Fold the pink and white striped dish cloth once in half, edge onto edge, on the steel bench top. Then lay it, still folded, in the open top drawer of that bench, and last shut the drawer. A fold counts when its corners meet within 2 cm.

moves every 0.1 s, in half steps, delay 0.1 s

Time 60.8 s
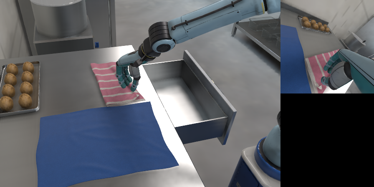C539 R494653453502600499418502558020t518537648i525575649m504574649r485574645l467577630e619551422

R494524501498468500500t500504499i500498500l500499500
R496528501t500510497i500494499m501496499
R498534500t500501500i500499500m500499500
R500534500500496502500t499496501i500501500
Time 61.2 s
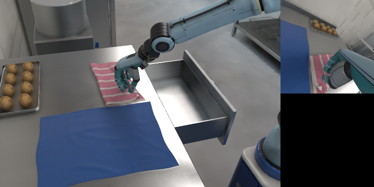C539 R493657453502600499410503543007t518546646i525569648m505571649r485573645l467575630e618552424

R500530500i500503501
R500520500t500496501
hold
hold
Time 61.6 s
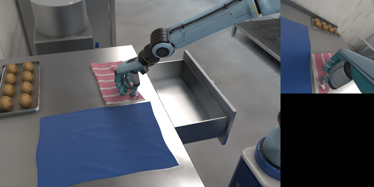C539 R493661453502600499409502542014t518539648i525572649m504572649r485573645l467575630e616552424

hold
Rt500499500i500502500m500502500r500501500l500502500
Rt500498500i500504500m500503500r500502500l500503500
Rt500497500
Ri500504500
Rt500497500i500504500m500502500r500501500
R502502500t500496500i500506501m501504501r500503500l500502500
R506502499t500496500r500502500
